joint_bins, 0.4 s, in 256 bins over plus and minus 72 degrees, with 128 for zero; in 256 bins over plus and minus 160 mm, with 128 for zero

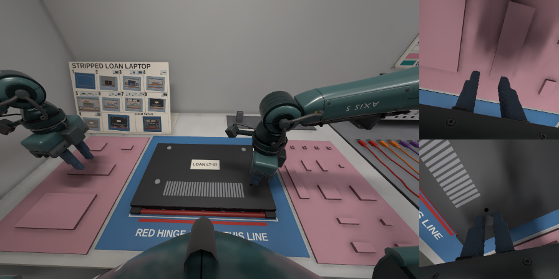R joints 119 42 -115 129 -76 74 10, 335 -140 63, 0 -1 -100, 94 -33 0, 14. L joints 107 75 -99 114 -83 95 -55, 392 351 90, 0 0 -100, 100 -7 0, 28. Torso joints 249. Base. Head -2 41. Camera 113 -3 403, 75 -3 -66, -4 -100 0

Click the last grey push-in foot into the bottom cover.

128 128 128 128 128 128 129 0 128 128 128 128 128 128 128 66 128 128 128 128 128 128
